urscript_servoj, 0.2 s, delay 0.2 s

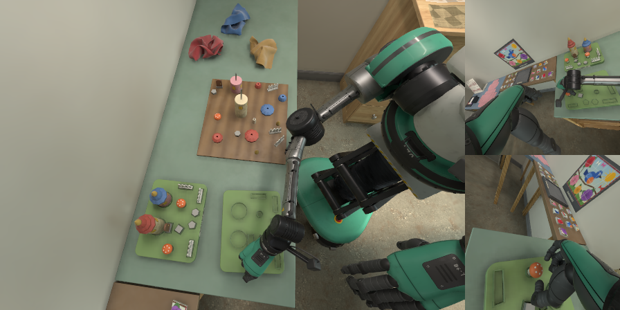R joints 71 1 -58 68 30 -72 28, 630 95 63, 1 -4 -100, 90 43 -1, 26, tips 16 18 107, 16 75 107, 6 43 74, -10 40 64, -22 39 59. L joints 100 47 -45 123 75 -115 62, 439 153 361, 0 0 -100, -100 0 0, 96, tips 15 12 123, 21 -106 124, 4 -106 125, -13 -107 122, -28 -104 102. Torso joints 186. Base. Camera 655 30 797, -12 -37 -92, -92 39 -3
servoj([1.2346, 0.0136, -1.0062, 1.1815, 0.5201, -1.2479, 0.4822]) # right
rq_move(187) # right
set_thumb([0.016, 0.018, 0.107]) # right
set_index([0.016, 0.075, 0.107]) # right
set_middle([0.006, 0.043, 0.074]) # right
set_ring([-0.010, 0.040, 0.064]) # right
set_little([-0.022, 0.039, 0.059]) # right
servoj([1.7388, 0.8246, -0.7908, 2.1480, 1.3104, -2.0023, 1.0894]) # left
rq_move(0) # left
set_thumb([0.015, 0.012, 0.123]) # left
set_index([0.021, -0.106, 0.124]) # left
set_middle([0.004, -0.106, 0.125]) # left
set_ring([-0.013, -0.107, 0.122]) # left
set_little([-0.028, -0.104, 0.102]) # left
set_torso([0.186])
set_base([0.000, 0.000, 0.0000])

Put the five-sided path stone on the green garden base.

servoj([1.1959, 0.1780, -0.9439, 1.4427, 0.4898, -1.4263, 0.6054]) # right
rq_move(186) # right
set_thumb([0.017, 0.018, 0.107]) # right
set_ring([-0.010, 0.040, 0.066]) # right
set_little([-0.021, 0.039, 0.059]) # right
servoj([1.7378, 0.8261, -0.7903, 2.1482, 1.3104, -2.0014, 1.0884]) # left
